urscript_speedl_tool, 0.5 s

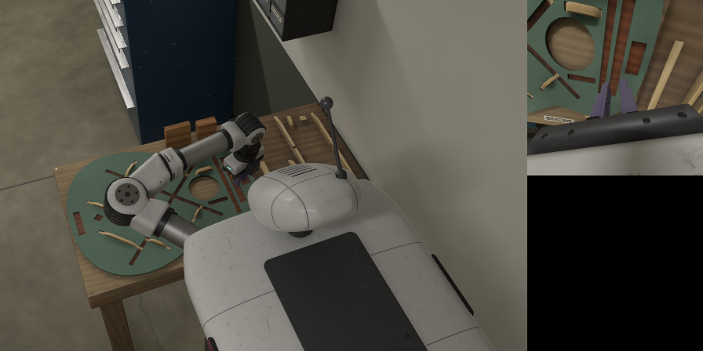R 31 1348 1045, -6 100 6, 69 0 72, 17. Base. Camera 1404, 6 78 62, 100 -7 0

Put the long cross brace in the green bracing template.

speedl(in_tool([-0.031, 0.196, -0.003, -0.02, -0.07, 0.35]), a=5)
rq_move(216)
set_base([0.000, 0.000, 0.000])
